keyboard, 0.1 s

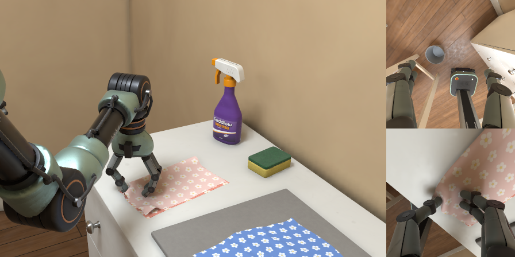R -118 601 884, 1 100 -1, 99 -2 -11, 33, tips 0 -25 144, 12 26 146, -12 25 146. L -559 525 1141, 0 100 0, 96 0 -28, 126, tips 0 75 145, 12 -74 147, -12 -74 147. Camera 1477, 1 45 89, 100 -2 0

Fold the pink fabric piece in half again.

R> d2 x21 thumb 0 2 0 index 0 -1 0 middle 0 -2 0
